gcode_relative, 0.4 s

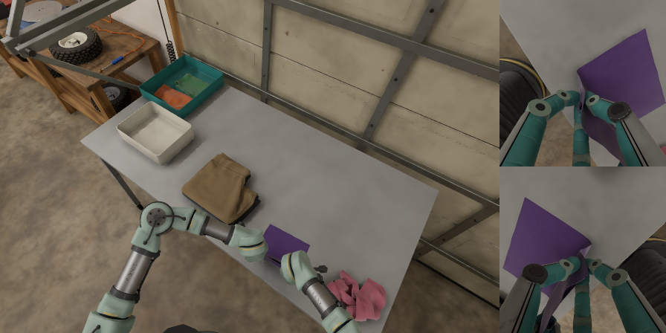R 564 -75 910, 20 3 -98, -97 -11 -20, 0, tips 0 -12 147, 4 2 149, -6 3 149. L 549 75 899, 20 2 -98, 97 10 20, 3, tips 0 6 149, 9 -7 148, -8 -8 148. Base. Camera 272 -99 1959, 45 33 -83, 59 -81 0

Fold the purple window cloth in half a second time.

T1 G91 G1 X19.7 Y1.3 Z15.7 A-0.2 B5.6 C-0.1 S3.1
T2 G91 G1 X18.6 Y2.7 Z14.6 A-0.4 B5.6 C-0.1 S0.1
